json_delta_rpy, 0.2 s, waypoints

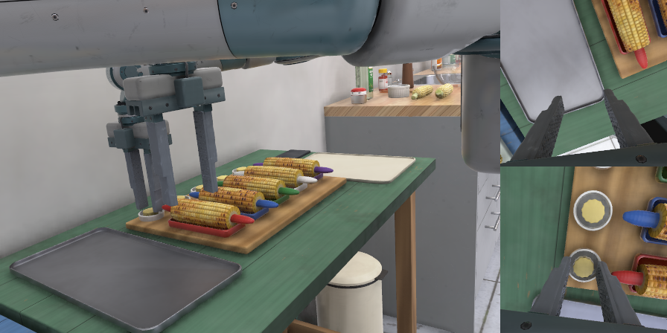R 700 83 44, 0 0 -100, -100 -1 0, 37. L 465 204 135, 0 -1 -100, -26 -97 1, 57. Base. Camera 23 654 321, 57 -78 -25, -82 -57 -10

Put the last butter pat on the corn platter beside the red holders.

{"right": {"position": {"x": -0.7, "y": -4.7, "z": 34.7}}, "left": {"position": {"x": -0.2, "y": 0.1, "z": 0.1}}, "base": {"forward": 0.0, "left": 0.1, "turn_left": 0.0}}
